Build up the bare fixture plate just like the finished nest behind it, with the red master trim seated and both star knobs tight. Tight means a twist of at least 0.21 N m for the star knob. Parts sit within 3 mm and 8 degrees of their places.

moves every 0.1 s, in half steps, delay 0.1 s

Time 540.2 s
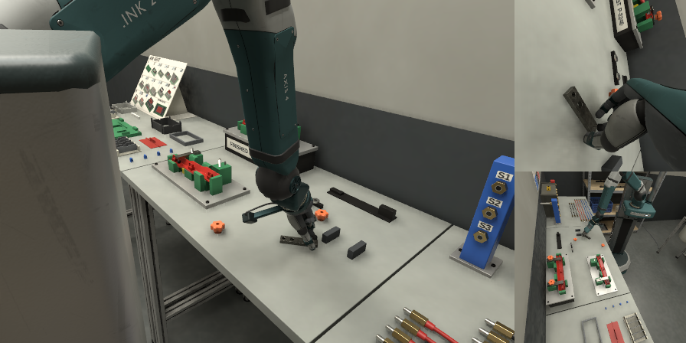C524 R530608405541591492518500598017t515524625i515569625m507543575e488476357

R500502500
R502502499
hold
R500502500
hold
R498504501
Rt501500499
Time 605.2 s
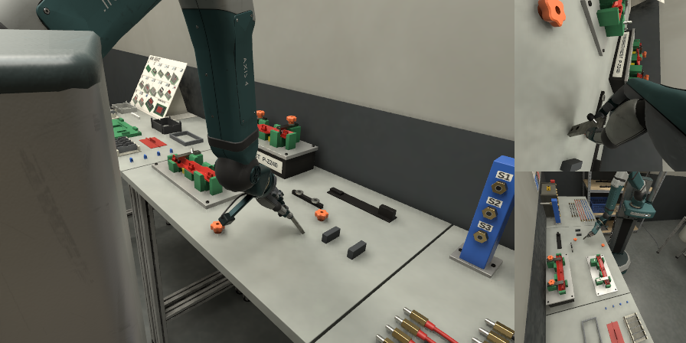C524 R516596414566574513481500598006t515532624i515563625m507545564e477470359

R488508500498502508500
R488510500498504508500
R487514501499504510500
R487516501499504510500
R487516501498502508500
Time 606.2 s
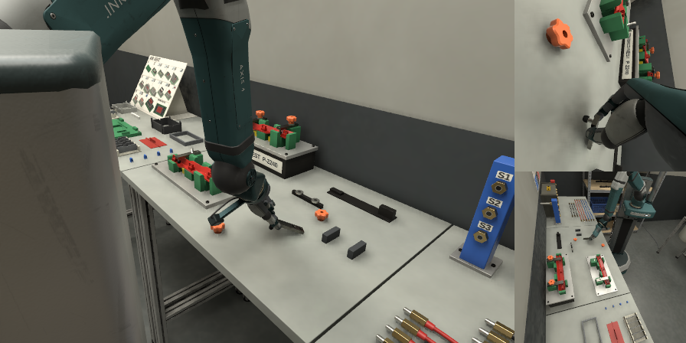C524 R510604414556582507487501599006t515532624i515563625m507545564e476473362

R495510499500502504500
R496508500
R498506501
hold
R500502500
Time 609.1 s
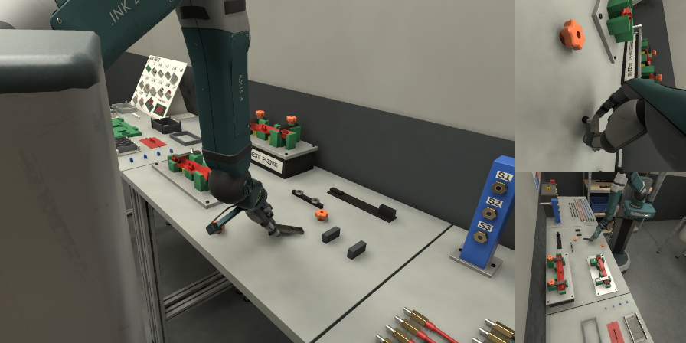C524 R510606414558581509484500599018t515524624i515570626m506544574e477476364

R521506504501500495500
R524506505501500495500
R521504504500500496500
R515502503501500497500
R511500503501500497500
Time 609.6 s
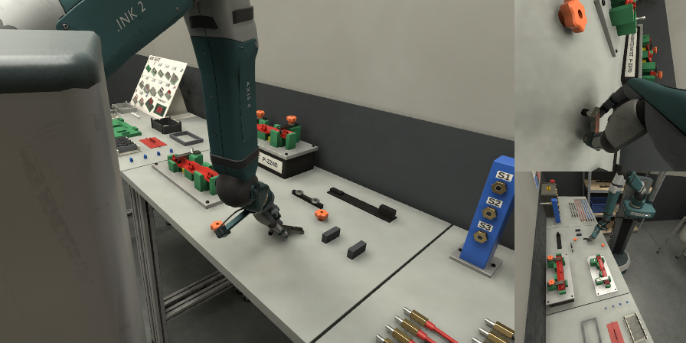C524 R515608415561578509485500599018t515524624i515570626m506544574e480478364

hold
hold
hold
R502502499t500503499i500497499
R503502498t501507499i501493499m500500499
Rt500505500i500495500m500500501
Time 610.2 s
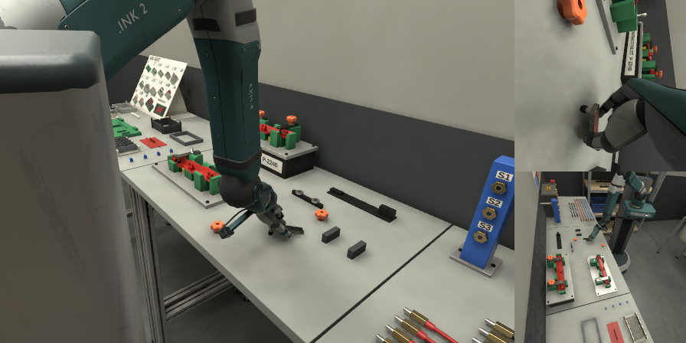C524 R516608415562578509485500599015t515525624i516569625m506544574e480479364

Rm500500501
Rt499502501i499497501
Rt500503500i500496500
Rt500504500i500494500
Rt500501499i500497499
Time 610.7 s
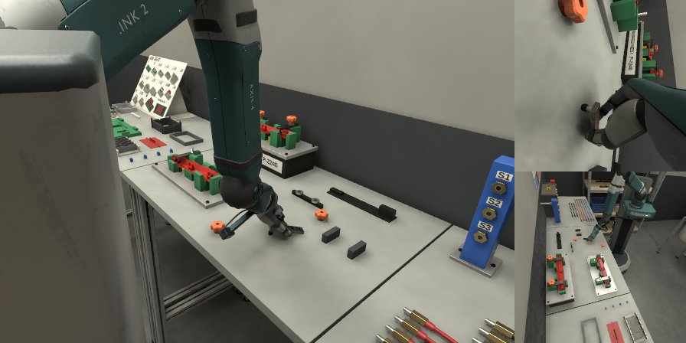C524 R516608415562578509485500599007t515530625i515562626m506544574e480479364

Rt500507498i501492498m500500499
Rt501513496i502487495m500500497
Rt502517495i503484495
Rm500500497
Ri502486495m500500497
Rm500500497
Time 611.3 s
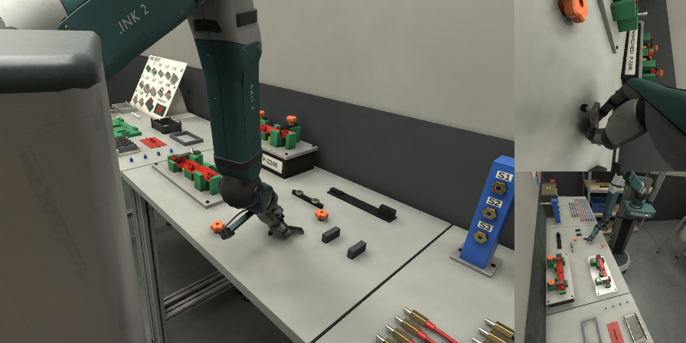C524 R516608415562578509485500599006t515531624i516561626m506544571e480479364

Rm500500497
hold
Rm500500497
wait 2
R500496500m500500497
R500492500
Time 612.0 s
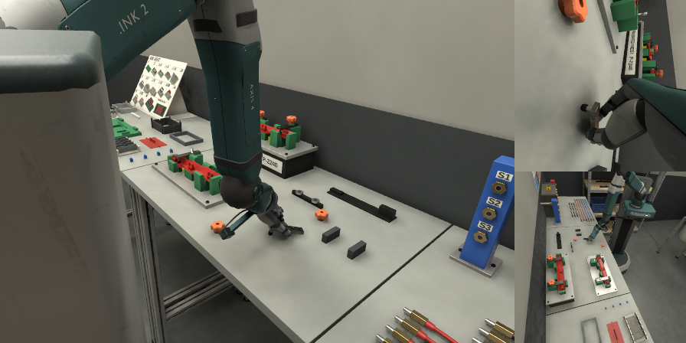C524 R516608415562578509485500599006t515531624i515561625m506544566e480479364

R500484500
R500476500t501516495m500501498
R500468500
R498460501502500499500
R498446501501498497500
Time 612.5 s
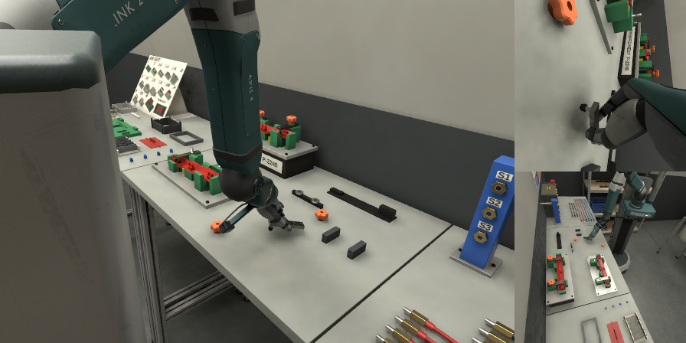C524 R516602415562578510485500599006t515531624i515561625m507545562e478473361

R498434501501498497500
R495430503500496496500
R489436509501494495500
R476448523501490495500
R466462538501486495500
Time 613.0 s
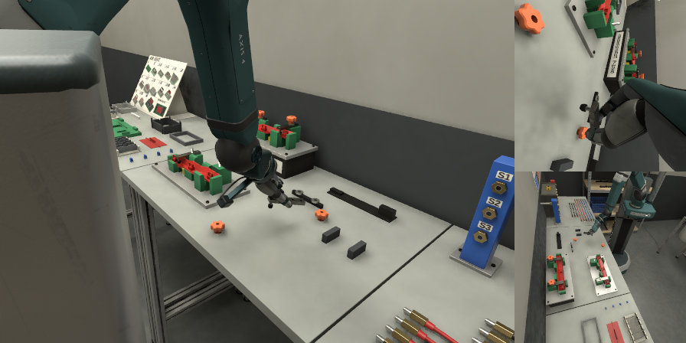C524 R514587416565575513481500598006t515531624i515561625m507545562e472462353

R459478549501484495500
R457490553501484495500
R456496555503484494500
R454496556503484494500
R452496557503484494500
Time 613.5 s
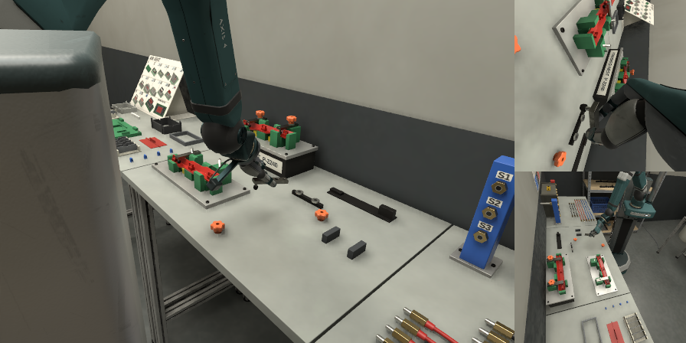C524 R504582429566571523468499595006t515531624i515561625m507545562e466462357

R452498557501484495500
R453498555503484494500
R453496555503484494500
R451496556504486495500
R451496556504486495500
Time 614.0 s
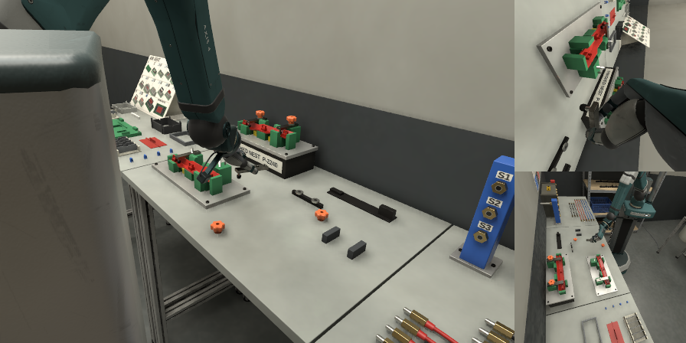C524 R493581444566567534455500589006t515531624i515561625m507545562e461466362

R450496554504486495500
R450494554503486494500
R449494555503486494500
R449496555504486495500
R452506553502488496500
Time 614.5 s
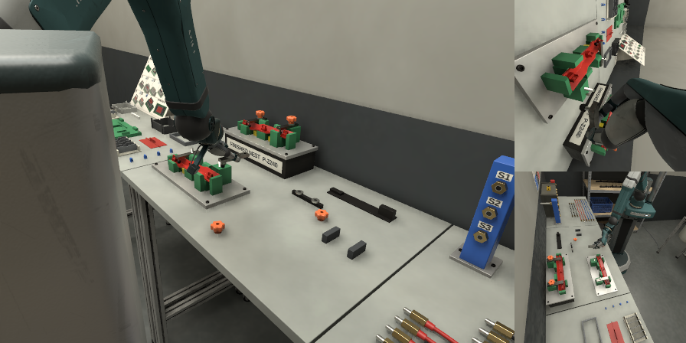C524 R480580460564562545443499582006t515531624i515561625m507545562e455470367

R456514551502488496500
R460522544
R467524535502494499500
R477518525500496500500
R486510515
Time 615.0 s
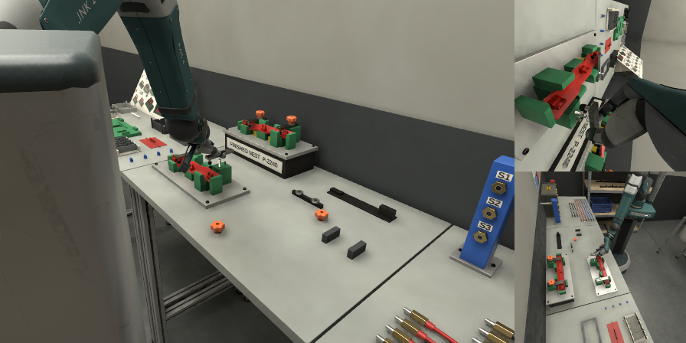C524 R471585470562561550438500578006t515531624i515561625m507545562e452477373

R491506508500498500500
R493504504
R495502503
hold
hold
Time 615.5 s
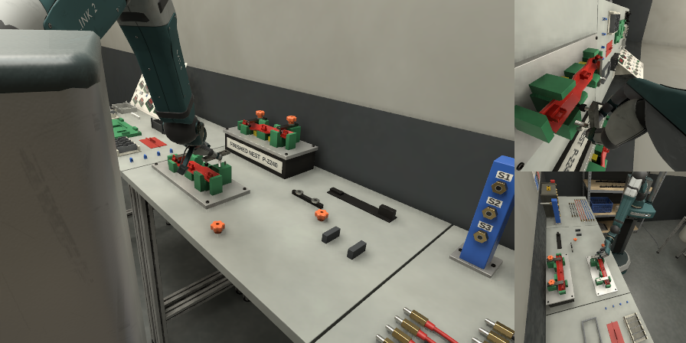C524 R470586472561561550437500577006t515531624i515561625m507545562e451479374

hold
R499500498498500501500
R497502499497500502500
R497506499495500503500
R497506499495500503500
R497506499
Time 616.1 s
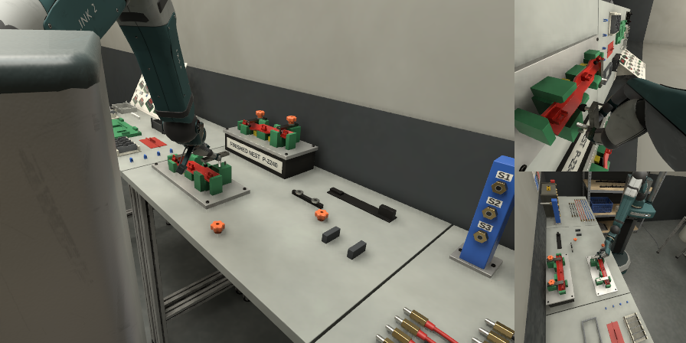C524 R469587471561563548437501578006t515531624i515561625m507545562e451479374

hold
hold
hold
R500502500
R501504502
R501506502
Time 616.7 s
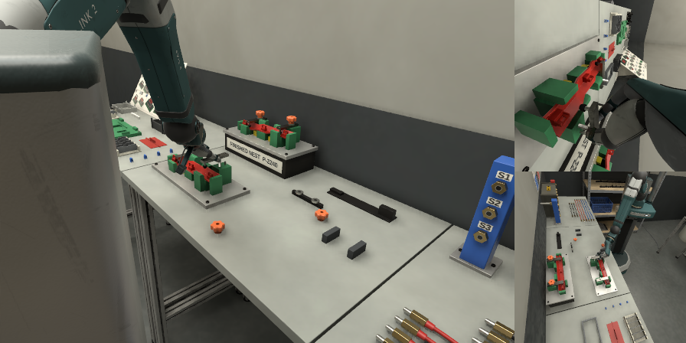C524 R469588471560564548437501578006t515531624i515561625m507545562e451479374

R501506502
R500506500
R500506500
R500506500
R500506500
